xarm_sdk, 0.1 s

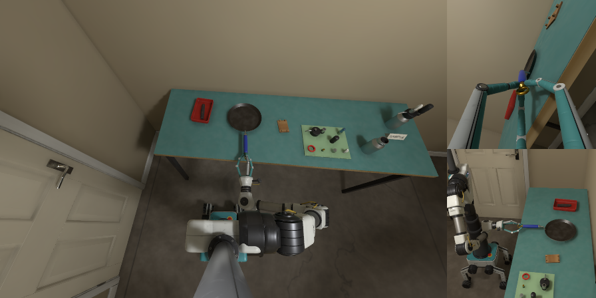R 456 -138 903, 100 -3 0, 1 15 -99, 11, tips 0 -11 199, 13 6 199, -10 5 199. Base. Camera 46 -7 1905, 41 1 -91, 1 -100 0
arm.set_servo_cartesian([456.3, -137.6, 903.4, -89.7, 8.5, -91.5])
arm.set_gripper_position(54)
arm.move_thumb(0.0, -10.5, 198.6)
arm.move_index(13.0, 6.1, 199.1)
arm.move_middle(-9.6, 5.2, 198.7)
base.move(0.0, 0.0, 0.0)

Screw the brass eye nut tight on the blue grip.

arm.set_servo_cartesian([455.1, -137.3, 902.1, -90.1, 45.1, -91.2])
arm.set_gripper_position(0)
arm.move_thumb(0.0, 4.5, 192.7)
arm.move_index(-10.8, -3.8, 189.2)
arm.move_middle(8.4, -5.4, 190.7)
